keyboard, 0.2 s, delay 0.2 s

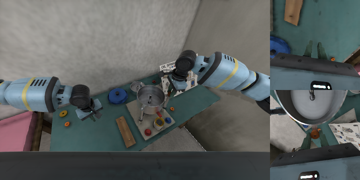R 208 402 341, -1 100 1, -11 -1 99, 28. L -228 501 236, 0 100 0, -78 -1 -63, 18. Base. Camera 634, 0 74 67, 100 0 0

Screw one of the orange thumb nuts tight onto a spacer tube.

R> d1 q20 z13
